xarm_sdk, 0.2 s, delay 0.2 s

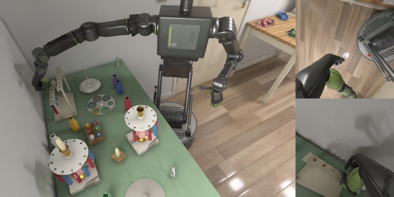R 353 -764 907, -13 21 -97, 48 -84 -25, 3, tips 18 33 106, 18 59 108, 7 45 63, -10 42 57, -22 41 52. L 84 268 698, -78 7 -62, -62 -20 76, 96, tips 15 12 123, 21 -106 124, 4 -106 125, -13 -107 122, -28 -104 102. Base. Camera 1026 -65 1630, -68 -10 -73, -13 99 -1
right.set_servo_cartesian([353.3, -763.5, 907.3, -165.4, 0.5, 30.0])
right.set_gripper_position(29)
right.move_thumb(18.1, 33.3, 106.3)
right.move_index(18.2, 58.5, 108.3)
right.move_middle(6.5, 44.6, 63.2)
right.move_ring(-10.5, 42.3, 56.9)
right.move_little(-21.8, 41.3, 51.7)
left.set_servo_cartesian([83.6, 267.6, 698.4, 129.5, 11.2, -85.8])
left.set_gripper_position(850)
left.move_thumb(15.1, 12.0, 123.1)
left.move_index(21.1, -105.7, 124.2)
left.move_middle(4.0, -106.2, 125.3)
left.move_ring(-12.5, -106.9, 121.5)
left.move_little(-28.1, -104.4, 102.2)
base.move(0.0, 0.0, 0.0)

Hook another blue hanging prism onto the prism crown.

right.set_servo_cartesian([360.9, -775.1, 932.7, -165.4, 0.6, 30.0])
right.set_gripper_position(2)
right.move_thumb(17.6, 35.5, 104.6)
right.move_index(19.0, 54.0, 106.1)
right.move_middle(6.6, 44.7, 63.1)
right.move_ring(-10.7, 42.5, 56.5)
right.move_little(-21.4, 41.3, 51.7)
left.set_servo_cartesian([84.2, 267.0, 698.5, 129.4, 11.2, -85.9])
